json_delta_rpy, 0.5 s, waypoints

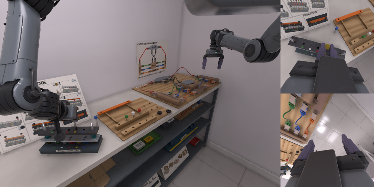R 590 -188 258, 0 0 -100, 0 -100 0, 94. L 62 572 164, 71 15 -69, 19 -98 -1, 16. Base. Camera -407 239 490, 91 8 -40, 8 -100 -2

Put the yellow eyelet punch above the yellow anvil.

{"right": {"position": {"x": 0.0, "y": 0.0, "z": 0.1}}, "left": {"position": {"x": -0.8, "y": 1.0, "z": -9.2}, "rotation": {"roll": 0.0, "pitch": -0.7, "yaw": 0.0}, "grip": 0.00}, "base": {"forward": 0.0, "left": 0.1, "turn_left": 0.0}}
